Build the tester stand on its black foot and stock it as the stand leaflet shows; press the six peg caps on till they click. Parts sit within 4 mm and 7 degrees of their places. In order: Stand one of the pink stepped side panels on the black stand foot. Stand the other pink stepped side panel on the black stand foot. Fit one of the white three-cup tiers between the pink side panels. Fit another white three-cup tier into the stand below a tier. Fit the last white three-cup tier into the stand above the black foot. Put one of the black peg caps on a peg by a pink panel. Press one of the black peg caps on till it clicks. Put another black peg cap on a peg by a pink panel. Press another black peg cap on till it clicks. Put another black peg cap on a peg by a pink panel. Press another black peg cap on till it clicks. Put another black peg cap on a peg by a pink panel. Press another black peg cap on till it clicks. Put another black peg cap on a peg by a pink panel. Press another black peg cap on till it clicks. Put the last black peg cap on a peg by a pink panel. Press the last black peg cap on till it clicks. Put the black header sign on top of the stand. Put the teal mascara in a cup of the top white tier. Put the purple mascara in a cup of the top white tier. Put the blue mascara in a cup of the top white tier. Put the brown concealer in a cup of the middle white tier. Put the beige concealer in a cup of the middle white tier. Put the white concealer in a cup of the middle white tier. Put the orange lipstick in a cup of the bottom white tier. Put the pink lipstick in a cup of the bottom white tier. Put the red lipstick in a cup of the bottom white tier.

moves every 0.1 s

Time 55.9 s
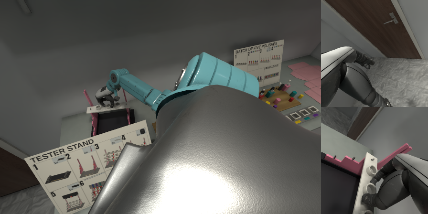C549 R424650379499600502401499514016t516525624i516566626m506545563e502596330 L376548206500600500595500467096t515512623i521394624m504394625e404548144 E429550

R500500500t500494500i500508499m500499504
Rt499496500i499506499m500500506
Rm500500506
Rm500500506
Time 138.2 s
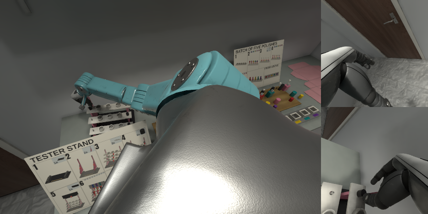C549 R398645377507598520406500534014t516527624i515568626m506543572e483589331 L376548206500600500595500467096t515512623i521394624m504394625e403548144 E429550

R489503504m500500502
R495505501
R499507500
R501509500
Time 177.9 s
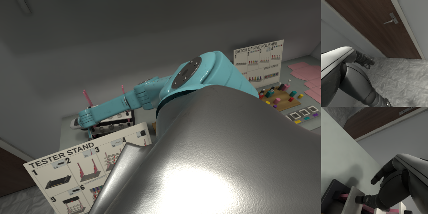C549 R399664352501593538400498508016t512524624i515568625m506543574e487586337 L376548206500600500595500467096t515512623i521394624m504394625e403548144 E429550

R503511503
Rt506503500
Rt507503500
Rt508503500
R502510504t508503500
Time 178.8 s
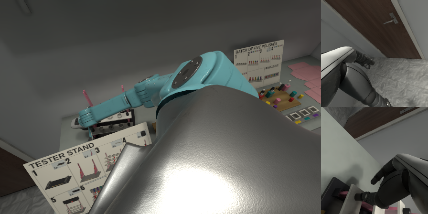C549 R401662352502593538400499508012t519529624i515568625m506543574e489584338 L376548206500600500595500467096t515512623i521394624m504394625e404548143 E429550

R513481504500503501500t498499500
R520485506500505500500t495498500
R520490508500505500500t495498500
R516495506500503500500t497498500
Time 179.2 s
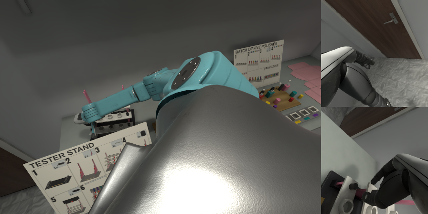C549 R407656354503593538401498513013t517527624i515568625m506543574e496581343 L376548206500600500594500467096t515512623i521394624m504394625e404548144 E429550

R509498503500502500500
hold
hold
R500500501
hold
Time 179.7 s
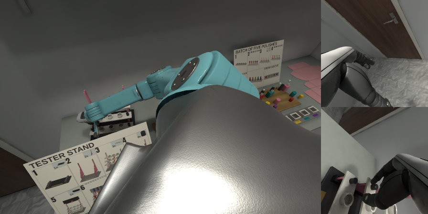C549 R410655355504593538401498515014t516526624i515568625m506543574e498581344 L376548206500600500595500467096t515512623i521394624m504394625e404548144 E429550

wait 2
Rt499496501i500505501m500500504
Rt499484502i500515502m499502519
Rt499471501i503529501m497522542
Rt500468498i503528499m496555545
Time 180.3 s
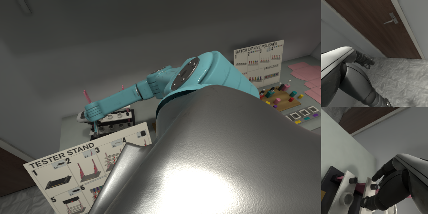C549 R410655355504593538401498515038t515512626i515584628m505546596e498581344 L376548206500600500595500467096t515512623i521394624m504394625e404548144 E429550

Rt501476497i506522497m498554530
Rm501537509
Rm501519500
hold
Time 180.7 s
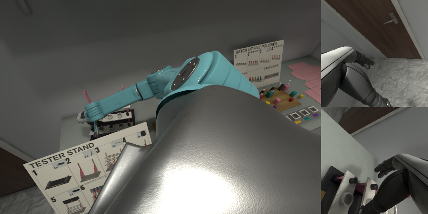C549 R410655355504593538401498515096t516488623i521605624m504601626e498581344 L376548206500600500595500467096t515512623i521394624m504394625e404548144 E429550

Ri500501500
hold
hold
R501499501t499503501i500499500m500499500
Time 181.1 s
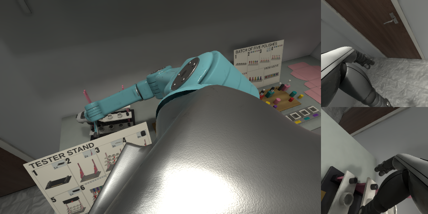C549 R410655355504593538401498515096t516488623i521606624m504606626e498581344 L376548206500600500595500467096t515512623i521394624m504394625e404548144 E429550

R507493508500501500500t499510501i500494501m500494499
R514485517500502500500t500515501i500489501m500488500
R522478525499503500500t500513500i500485501m500488500
R529475531499504500500t500511500i500487500m500487500
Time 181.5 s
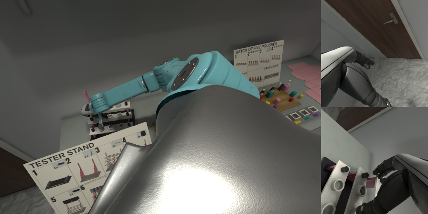C549 R417648363505593537402498518075t515503624i521592626m504594625e503576348 L376548206500600500594500467096t515512623i521394624m504394625e404548144 E429550

R535476533499504500500t500512500i500488500m500488500
R538478532499504500500t500514500i500488500m500488500
R541481528499505501500t500513500i500488500m500488500
R544486523499505501500t500510500i500488500m500488500
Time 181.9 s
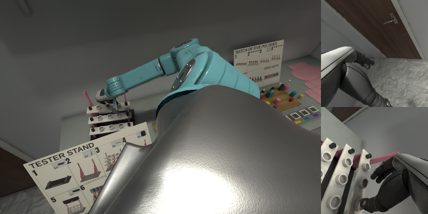C549 R434639375506593536403497525045t515518624i521577625m504579625e517564355 L376548206500600500594500467096t515512623i521394624m504394625e404548144 E429550

R549494516499505500500t500509500i500488500m500488500
R552502509499505500500t500509500i500489500m500488500
R553511503500505500500t500508500i500495500m500495500
R551517501500504500500t500503500i500496500m500495500
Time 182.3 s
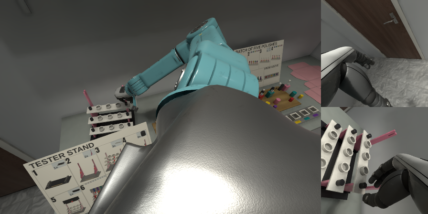C549 R458642379508593535405496532023t515528625i521566626m504567625e531549357 L376548206500600500595500467096t515512623i521394624m504394625e404548144 E429550

R545521506499504500500m500499500
R537523513499504500500t500504499i500495499m500497499
R523519517t500501500i500499500m500499500
R509513516t500501500i500501500m500499500
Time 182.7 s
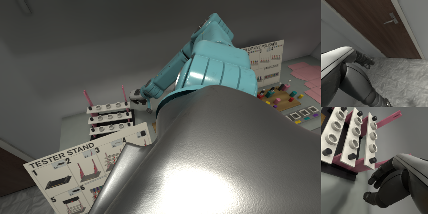C549 R469650385509594534406497535020t515529624i521563625m504565625e533549356 L376548206500600500595500467096t515512623i521394624m504394625e404548144 E429550

R502507510
hold
hold
hold
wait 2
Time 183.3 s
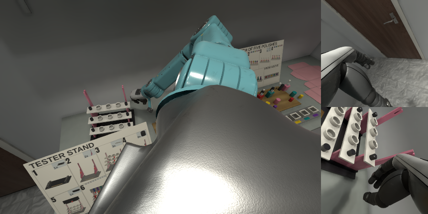C549 R469651386509594534406497535020t515529624i521564625m504565625e532550356 L376548206500600500595500467096t515512623i521394624m504394625e404548144 E429550

Re505504498
hold
Re508508496
Re509510495
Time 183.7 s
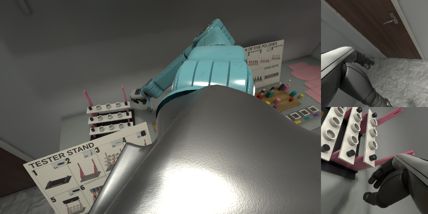C549 R469651385509594533407497535020t515529624i521564625m504565625e535552356 L376548206500600500594500467096t515512623i521394624m504394625e404548144 E429550

R501501500e511511494
Re511513493
Re513516491
Re515519488
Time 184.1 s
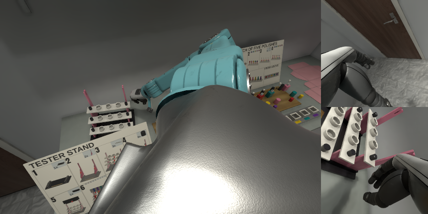C549 R469650386510594533407497535020t515529624i521564625m504565625e540557352 L376548206500600500595500467096t515512623i521394624m504394625e404548144 E429550

Re515522486
Re515524484
Re513526482
Re512527480
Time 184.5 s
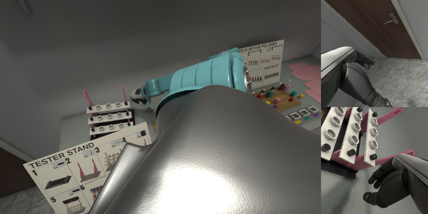C549 R469651386510594533407497535020t515529624i521564625m504565625e546566346 L376548206500600500595500467096t515512623i521394624m504394625e404548144 E429550

Re510529478
Re507531476
Re504532474
R500500500e500533472
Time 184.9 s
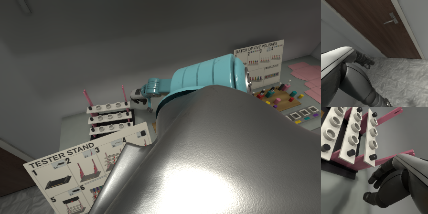C549 R469650386509594533407497535020t515529624i521564625m504565625e549579336 L376548206500600500595500467096t515512623i521394624m504394625e404548144 E429550

Re496534470
Re492533469
Re487533468
Re485529470
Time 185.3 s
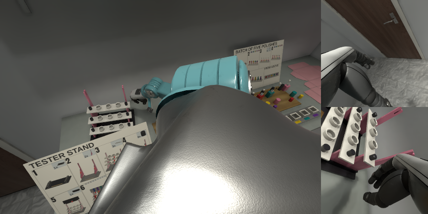C549 R468651386509594533407497535020t515529624i521564625m504565625e546593323 L376548206500600500595500467096t515512623i521394624m504394625e404548144 E429550

hold
hold
hold
hold
Re494507492
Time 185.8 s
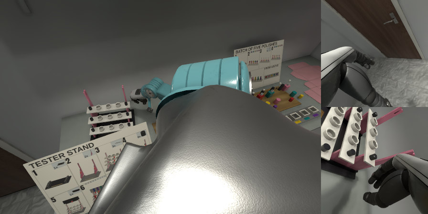C549 R469651386509594534407497535020t515529624i521564625m504565625e543597319 L376548206500600500595500467096t515512623i521394624m504394625e404548144 E429550

Re485516482
Re478521476
Re474521475
Re471519476
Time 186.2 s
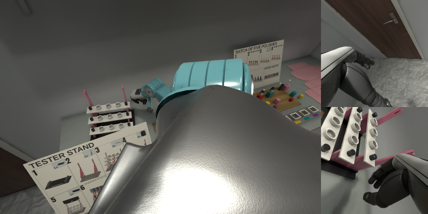C549 R468651386509594533406497535020t515529624i521564625m504565625e535604311 L376548206500600500595500467096t515512623i521394624m504394625e404548144 E429550

Re468516477
Re472512482
hold
hold
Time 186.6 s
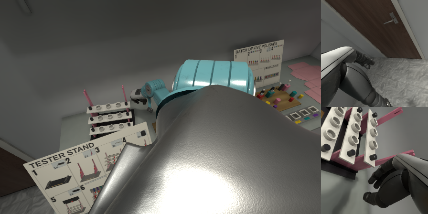C549 R469650386509594533406497535020t515529624i521564625m504565625e525609303 L376548206500600500595500467096t515512623i521394624m504394625e404548144 E429550

hold
hold
hold
R512500502500504500500
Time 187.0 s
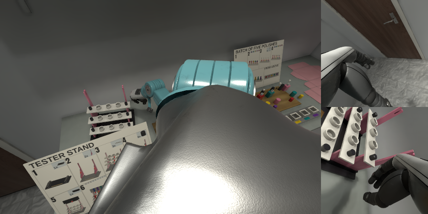C549 R469650386510594533407497536020t515529624i521564625m504565625e525609303 L376548206500600500595500467096t515512623i521394624m504394625e404548144 E429550

R526501505500508499500
R541502507500512499500e521497493
R550502507500515499500e525496491
R555500506501516499500e528494489
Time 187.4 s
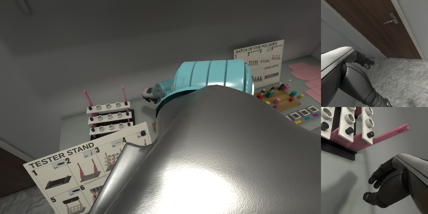C549 R490651388518593531416498555020t515529624i521564625m504565625e536607299 L376548206500600500594500467096t515512623i521394624m504394625e404548144 E429550

R555499504501516498500e529492490
R556500504501517498500e532489492
R557502505501517499500e528490492
R556505506500517499500e524489494
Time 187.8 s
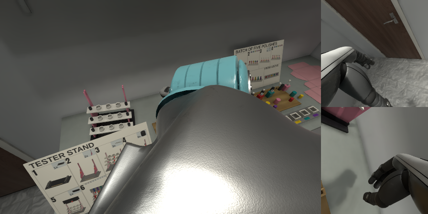C549 R514652390526593526432499574020t515529624i521564625m504565625e548603296 L376548206500600500595500467096t515512623i521394624m504394625e404548144 E429550

R554506506500517498500e517492495
R554503506501517498500e510495494
R555502505501516498500e507498493
R556500506500516498500
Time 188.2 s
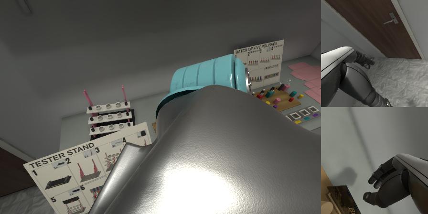C549 R535653392533592520449499586020t515529624i521564625m504565625e551601294 L376548206500600500595500467096t515512623i521394624m504394625e404548144 E429550

R555499506500516498500
R544500505501513499500
R531502503501509499500
R516501502
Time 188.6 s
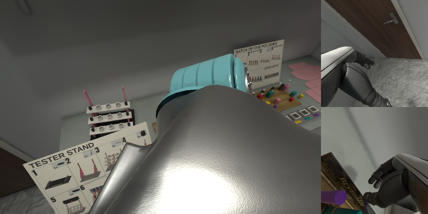C549 R552653393537592515464499593020t515529624i521564625m504565625e553600294 L376548206500600500595500467096t515512623i521394624m504394625e404548144 E429550

hold
R500500500
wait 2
R500507500
R500515501
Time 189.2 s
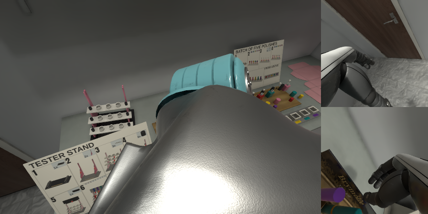C549 R552654394538591515464500593020t515529624i521564625m504565625e553600294 L376548206500600500595500467096t515512623i521394624m504394625e404548144 E429550

R501523501
R502527500
R501524499
R500516500
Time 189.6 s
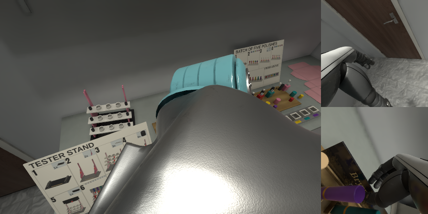C549 R553664394538591515464500593020t515529624i521564625m504565625e550601295 L376548206500600500595500467096t515512623i521394624m504394625e404548144 E429550

R500508500
hold
hold
hold
Rt500505500i500495500m500495500
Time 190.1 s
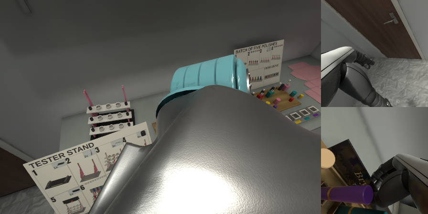C549 R553666394538591515464500593019t515530624i521564625m504564625e550602296 L376548206500600500595500467096t515512623i521394624m504394625e404548144 E429550

hold
Rt500505500i500495500m500495500
Rt500505500i500494500m500495500
Rt500504500i500495500m500495500
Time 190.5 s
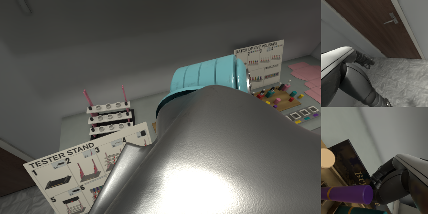C549 R553666394538591515464500593005t515536624i521556626m504557625e550602296 L376548206500600500595500467096t515512623i521394624m504394625e404548144 E429550

Rt500504500i500494500m500495500
Rt500505500i500494500m500495500
Rt500505500m500495500
Rt500503498i500497498m500499499
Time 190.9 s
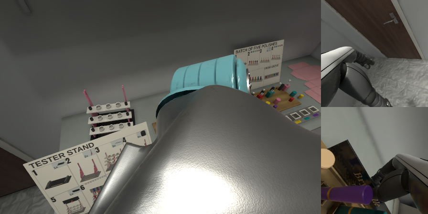C549 R553666394538591515464499593000t515538625i521553626m504553626e550602296 L376548206500600500595500467096t515512623i521394624m504394625e404548144 E429550

Rt501510496i499493497m500498498
Rt502517493i499489495m501496497
Rt502518493i499488495m501495497
Rt502518493
R500499500
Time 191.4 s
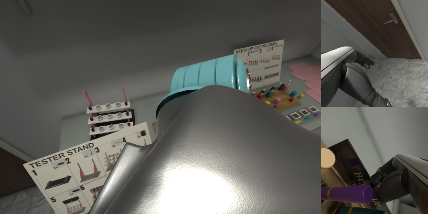C549 R553666394538591515464500593000t516540624i522552626m505553625e550602296 L376548206500600500595500467096t515512623i521394624m504394625e404548144 E429550

R500493501m500495498
R500485501
R498476500
R494471498499501500500
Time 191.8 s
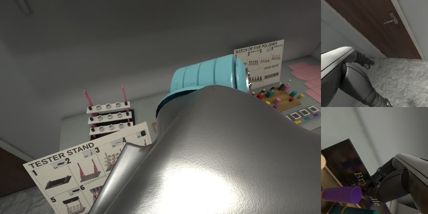C549 R552660394538591515464499593000t516540624i522552626m504553625e551601295 L376548206500600500595500467096t515512623i521394624m504394625e404548144 E429550

R481472496
R467475493500501500500
R457478490500502500500
R453479488
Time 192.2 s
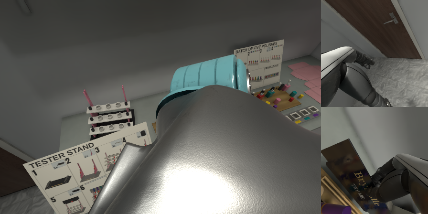C549 R540649391538592514466500594000t516540624i522552626m504553625e548603292 L376548206500600500595500467096t515512623i521394624m504394625e404548144 E429550

R451478489500502500500e470513498
R449477490500502500500
R447477490500502500500e476508507
R447477490500502500500e488503515
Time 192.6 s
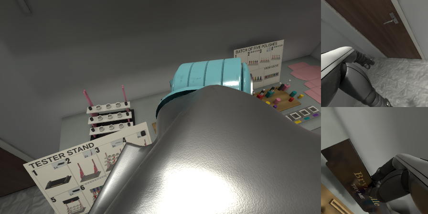C549 R519640386538592513469500595000t516540624i522552626m504554625e536608292 L376548206500600500595500467096t515512623i521394624m504394625e404548144 E429550

R448478490500502500500e484502517
R449480490499502500500e473504515
R449480491499502500500e465505515
R449478493500502500500
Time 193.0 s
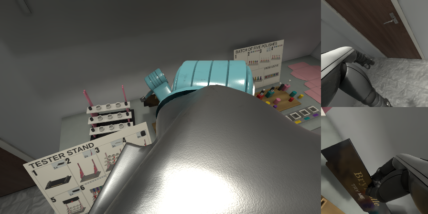C549 R495630382539591511472500596000t516540624i522552626m504554625e522610301 L376548206500600500595500467096t515512623i521394624m504394625e404548144 E429550

R449478495500502500500
R448480496500502500500
R448480496500502500500
R448479495500502500500
